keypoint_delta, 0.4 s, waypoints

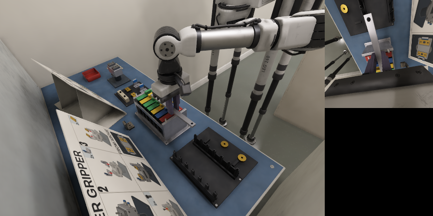R -7 378 392, 0 100 0, -79 0 -61, 15. Base. Camera 535, -8 68 73, 99 12 0

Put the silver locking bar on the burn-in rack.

R441500545486500491510500509 B499500500
